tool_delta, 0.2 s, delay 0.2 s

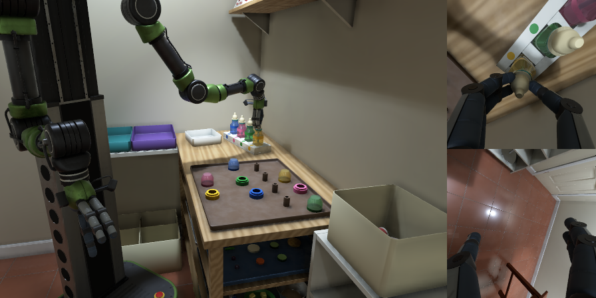R -267 402 554, 46 73 -50, 50 -68 -54, 126, tips 0 -75 146, 12 74 147, -12 74 147. L 188 401 1578, 0 100 -3, 42 2 91, 20, tips 0 19 145, 12 -18 146, -12 -19 146. Base. Camera 1350, 0 32 95, 100 0 0

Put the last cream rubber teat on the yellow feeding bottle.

R500500500i500500500m500500500 L500500504500500500485t500492497i500505498m500507498 B500500500
